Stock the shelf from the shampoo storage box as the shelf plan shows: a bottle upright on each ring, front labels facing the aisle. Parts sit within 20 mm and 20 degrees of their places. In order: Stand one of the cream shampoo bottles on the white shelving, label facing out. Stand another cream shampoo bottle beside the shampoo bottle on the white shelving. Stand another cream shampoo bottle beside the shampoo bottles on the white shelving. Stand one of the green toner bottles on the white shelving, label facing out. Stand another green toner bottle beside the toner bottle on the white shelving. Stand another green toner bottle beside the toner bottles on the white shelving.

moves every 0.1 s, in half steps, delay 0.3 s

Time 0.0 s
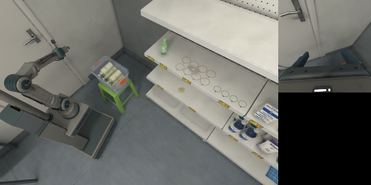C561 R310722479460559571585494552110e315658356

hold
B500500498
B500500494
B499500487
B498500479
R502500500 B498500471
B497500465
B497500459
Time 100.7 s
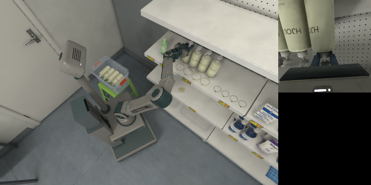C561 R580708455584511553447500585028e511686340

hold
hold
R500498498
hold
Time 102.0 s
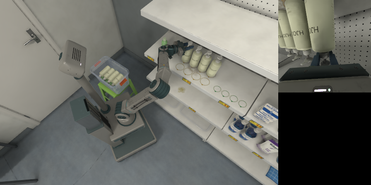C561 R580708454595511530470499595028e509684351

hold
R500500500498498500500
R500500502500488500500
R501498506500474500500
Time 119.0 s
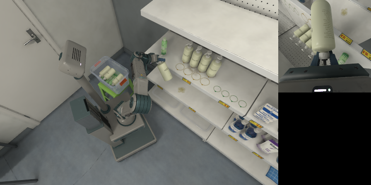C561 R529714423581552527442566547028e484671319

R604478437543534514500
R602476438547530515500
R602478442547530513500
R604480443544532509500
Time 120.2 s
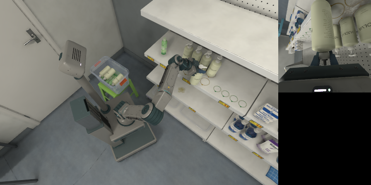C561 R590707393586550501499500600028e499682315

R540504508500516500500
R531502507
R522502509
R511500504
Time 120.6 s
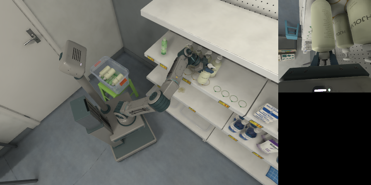C561 R604710394583550477527499596028e509685333

R500496502500500498500
hold
R498496500498500500500
hold
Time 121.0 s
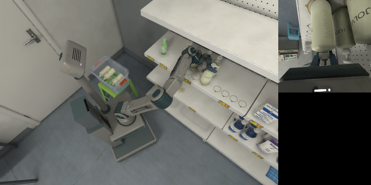C561 R609711395583550475529499596028e512687337

hold
hold
R498500500500500502500
R498504498
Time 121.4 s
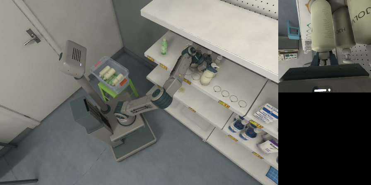C561 R609710395583550475530500596028e512687337

R498508498
R498508498
R498508500
R498508500
R500498500
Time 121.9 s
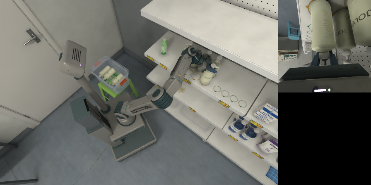C561 R609712395582551475530500596028e512687337

hold
hold
hold
hold
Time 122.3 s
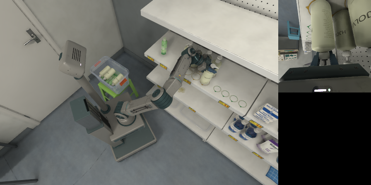C561 R609712395582551475530500596028e512687337

hold
R500500500500500500514
R500500500500500500511
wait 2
R498498500500500498500
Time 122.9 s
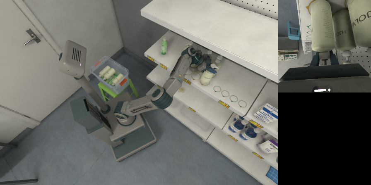C561 R609712395582551474530500596042e512687337

R498496500496496488500
R496492501494492475500
R494490503490488461500
R493486505491482455507e478484473
R491488507493472457500e477488457
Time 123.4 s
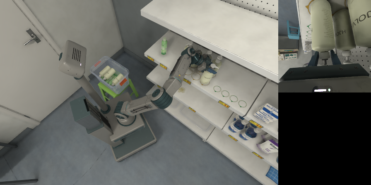C561 R609712395584548475529500596039e511686337

R493490509496460464500e477494441
R494494511499450480500e474500425
R496498511499444492500
R497500509500444498500
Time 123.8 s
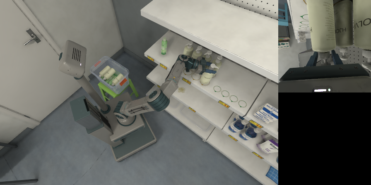C561 R608709396597520484516499599046e507683331

R497500509500450500500
R497498507500460502500
R497498505500472500500
R498498502500484500500
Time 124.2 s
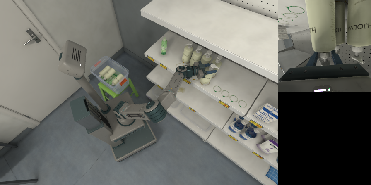C561 R607709398597510520480500598046e502685315

R502500502500494500460
R500498502502500500460
R500500500502500500466
R500500500500500500500
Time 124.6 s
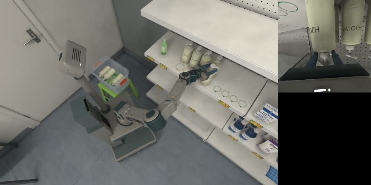C561 R607709399591511540460500592046e501689306

R502500500500504500500
R504496497500514500500
R503492495502526500500
R503492493500540500500
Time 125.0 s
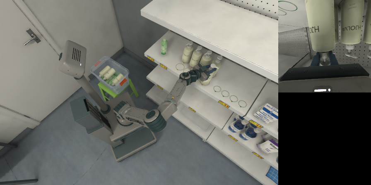C561 R606708399591510540459500591028e501689306

R501492492500548500500
R501494492500552500500
R500494490500552498500
R499494492500550498500
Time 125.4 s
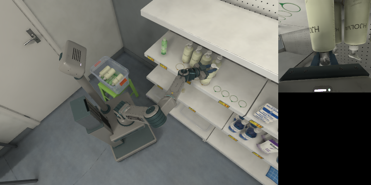C561 R607708398597511520479500598028e502684317

R497494492500546498500
R497496494500538500500
R497494494500526500500
R497494496502514500500
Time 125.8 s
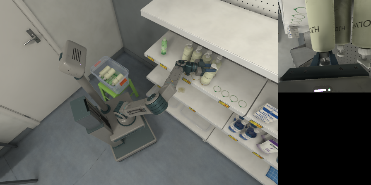C561 R607708397599511490510500599028e505682329

hold
R500498500500500498500
hold
hold
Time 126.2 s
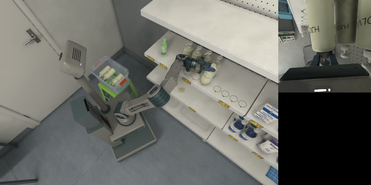C561 R607707396595511470530500595028e508683338

R496498503500492500500
R495500505500486502500
R494504503500486502500
R498506500
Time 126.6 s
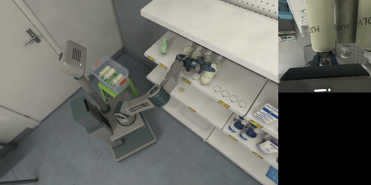C561 R607708396595510470530500595028e508683338

R500504500500496500500
R500502500500498500515
R500502500500500500513
hold
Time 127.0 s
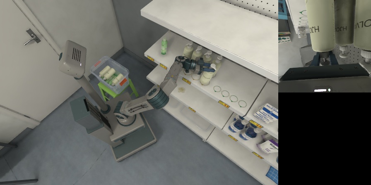C561 R606708396597511478522500598028e506682335

hold
R496500501
R472498504
R445494511e477480497
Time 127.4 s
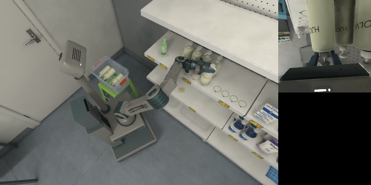C561 R606709397597511478522500598041e506682335

R418490517e465472497
R406490519500498500500e453466497
R399496516500482500500e435460476
R399502514500466502500e425462447
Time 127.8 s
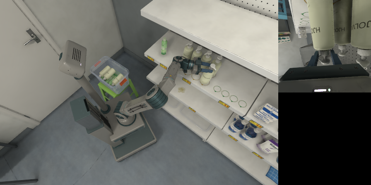C561 R601708398597511479522500598041e504680335

R402512509495454505500e423472423
R405516517487450506500e434488413
R413518524473454506500e445494432
R420516531461462508500
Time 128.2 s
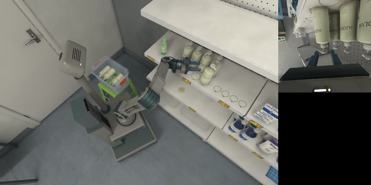C561 R581707401599511490510500600041e492673330

R425514538451470508500
R430514541449474508500
R427518548451472510500
R419522553453468511500
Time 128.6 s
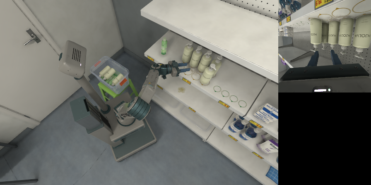C561 R563710406597517519478516596041e480670317

R411524554457462513500e490496500
R406526559460458514500
R402528560464456514500
R400528562463456512500
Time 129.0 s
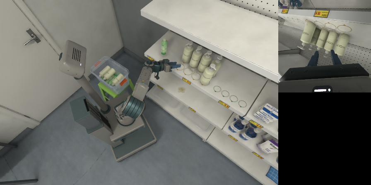C561 R548713416590532529458545579041e474668318

R400530560465454510500
R398530558465454508500
R397532557466452505500
R393532555468452503500e510494541
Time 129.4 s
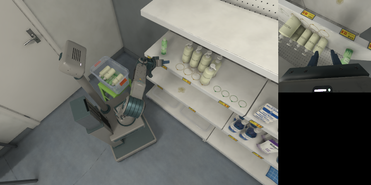C561 R528719428575550543434558548041e475668319

R391534553470450501500
R388536550471448496500
R386538546475446496500
R385540542477446495500
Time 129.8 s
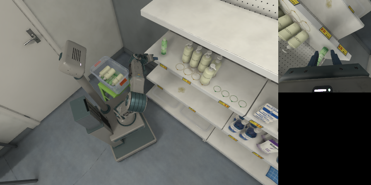C561 R507726441557564551422562509041e478667325

R385540540479446495500
R385540538479446493500
R384542534481446493500
R384542532481446495500
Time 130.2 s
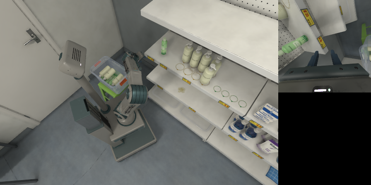C561 R483733451539573556428562468041e480665336

R385544530483444495500
R385544526485444492500
R388544522485446492500
R390542521483448493500e485508583
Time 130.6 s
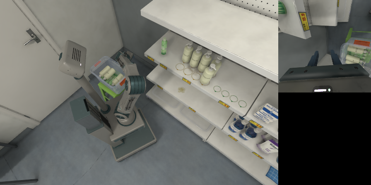C561 R459742459521580556450558436041e477664349

R392544521482450491500e495518596
R390544519484452488500e503532609
R387548518484450486500
R383550518481450483500e479548627
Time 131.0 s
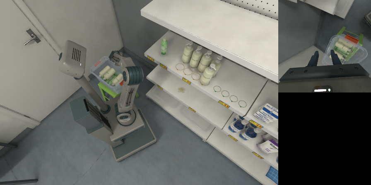C561 R436751464505586551482551416041e474664365

R379552519480450479500e457554628
R379554517482450476500
R381556515482450474500
R381556515484452472500
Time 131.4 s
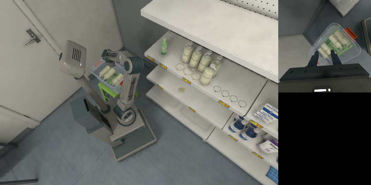C561 R411763469498593538522537410041e470675396

R385554516485454470500
R393552513487458470500
R410544510492466475500
R433534509495476481500
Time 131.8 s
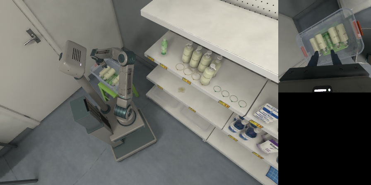C561 R389773472504596526554520418041e458686414

R462518506498486488500e452534520
R484506502499492494500
R498500500
hold
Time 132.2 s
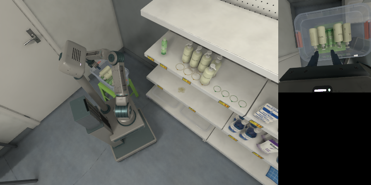C561 R371783475516596521574502433041e437699426

hold
hold
hold
hold
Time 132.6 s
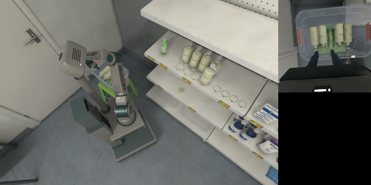C561 R369784475518596521577500436041e434702427

R502498500
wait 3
R513522492495500505500
R529548481487500510500
R548574472482502515500
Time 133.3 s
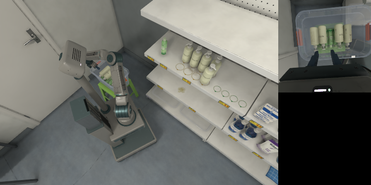C561 R369783475518596521577500436041e435701427

R553590465478502518500
R557600463478500518500e581546524
R557602463478500518500e579556524
R551598466482500515500e568554520
